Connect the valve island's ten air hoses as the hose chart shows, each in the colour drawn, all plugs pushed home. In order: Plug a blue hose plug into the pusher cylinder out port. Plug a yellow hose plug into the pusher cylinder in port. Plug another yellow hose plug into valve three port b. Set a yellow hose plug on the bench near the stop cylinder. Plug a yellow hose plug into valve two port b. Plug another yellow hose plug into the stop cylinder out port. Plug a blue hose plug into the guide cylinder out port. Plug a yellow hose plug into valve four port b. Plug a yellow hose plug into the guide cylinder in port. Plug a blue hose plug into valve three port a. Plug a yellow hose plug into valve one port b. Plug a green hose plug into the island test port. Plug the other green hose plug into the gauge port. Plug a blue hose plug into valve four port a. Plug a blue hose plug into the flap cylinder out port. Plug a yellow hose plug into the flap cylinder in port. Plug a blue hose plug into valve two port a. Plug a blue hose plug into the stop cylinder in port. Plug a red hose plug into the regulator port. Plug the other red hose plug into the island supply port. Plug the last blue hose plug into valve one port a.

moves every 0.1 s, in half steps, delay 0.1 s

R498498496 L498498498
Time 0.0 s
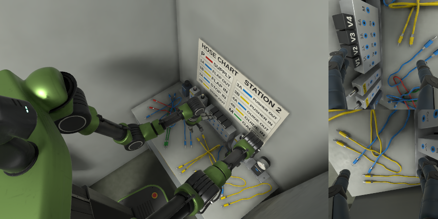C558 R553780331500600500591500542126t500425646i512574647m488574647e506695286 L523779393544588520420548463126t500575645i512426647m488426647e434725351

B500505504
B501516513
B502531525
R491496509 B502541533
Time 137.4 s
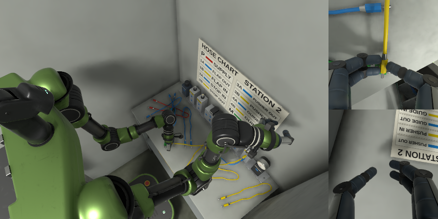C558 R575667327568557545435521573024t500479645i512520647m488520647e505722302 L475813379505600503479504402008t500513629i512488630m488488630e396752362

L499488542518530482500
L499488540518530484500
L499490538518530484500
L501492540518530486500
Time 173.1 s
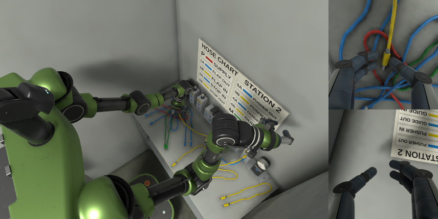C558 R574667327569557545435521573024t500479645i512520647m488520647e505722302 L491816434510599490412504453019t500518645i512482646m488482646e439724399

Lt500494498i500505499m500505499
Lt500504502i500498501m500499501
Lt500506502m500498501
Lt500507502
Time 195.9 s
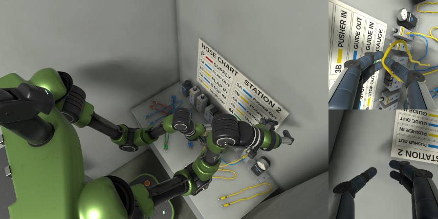C558 R575667327568557545435521573024t500479645i512520647m488520647e505722303 L533734356583553518456581461000t500510646i512492648m488494648e426743356

hold
hold
hold
hold
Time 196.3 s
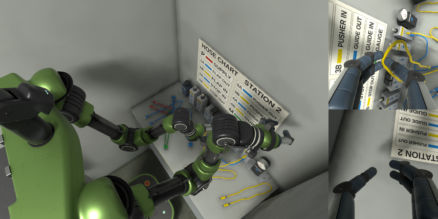C558 R575667327568557545435521573024t500479645i512520647m488520647e505722303 L533734356583553518456581461000t500510646i512492648m488494648e426743356

hold
hold
hold
hold
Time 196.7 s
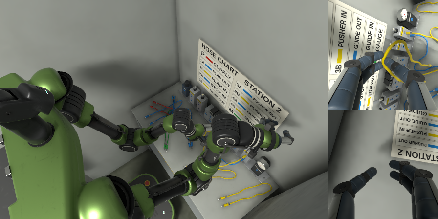C558 R575667327568557545435521573024t500479645i512520647m488520647e505722303 L533734356583553518456581461000t500510646i512492648m488494648e426743356

hold
hold
hold
hold
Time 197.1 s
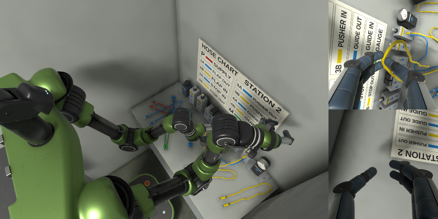C558 R575667327568557545435521573024t500479645i512520647m488520647e505722303 L533734356583553518456581461000t500510646i512492648m488494648e426743356

hold
hold
hold
hold
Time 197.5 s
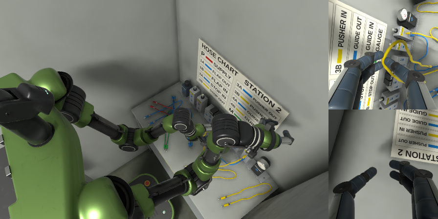C558 R575667327568557545435521573024t500479645i512520647m488520647e505722303 L533734356583553518456581461000t500510646i512492648m488494648e426743356

hold
hold
hold
hold
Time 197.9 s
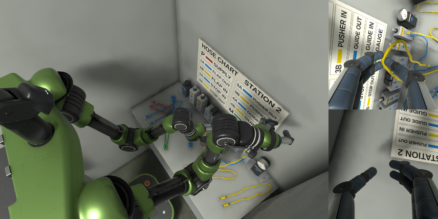C558 R575667327568557545435521573024t500479645i512520647m488520647e505722303 L533734356583553518456581461000t500510646i512492648m488494648e426743356

hold
hold
hold
hold
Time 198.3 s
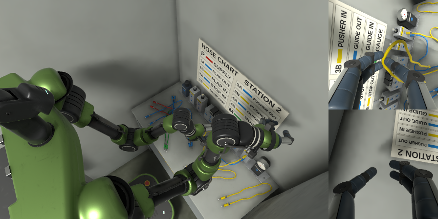C558 R575667327568557545435521573024t500479645i512520647m488520647e505722303 L533734356583553518456581461000t500510646i512492648m488494648e426743356

hold
hold
hold
hold
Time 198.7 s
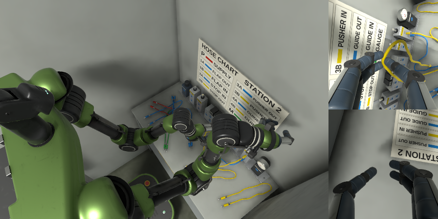C558 R575667327568557545435521573024t500479645i512520647m488520647e505722303 L533734356583553518456581461000t500510646i512492648m488494648e426743356

hold
hold
hold
hold
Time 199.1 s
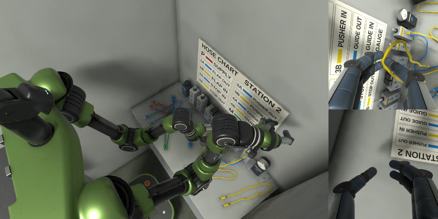C558 R575667327568557545435521573024t500479645i512520647m488520647e505722303 L533734356583553518456581461000t500510646i512492648m488494648e426743356

hold
hold
hold
hold
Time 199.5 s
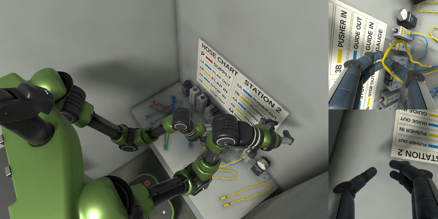C558 R575667327568557545435521573024t500479645i512520647m488520647e505722303 L533734356583553518456581461000t500510646i512492648m488494648e426743356

hold
hold
hold
hold
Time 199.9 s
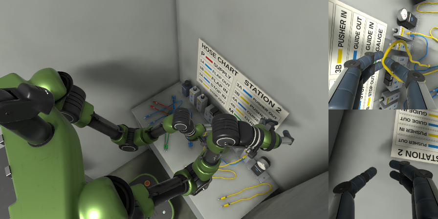C558 R575667327568557545435521573024t500479645i512520647m488520647e505722303 L533734356583553518456581461000t500510646i512492648m488494648e426743356

hold
hold
hold
hold
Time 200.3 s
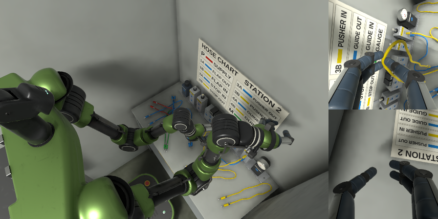C558 R575667327568557545435521573024t500479645i512520647m488520647e505722303 L533734356583553518456581461000t500510646i512492648m488494648e426743356

hold
hold
hold
hold
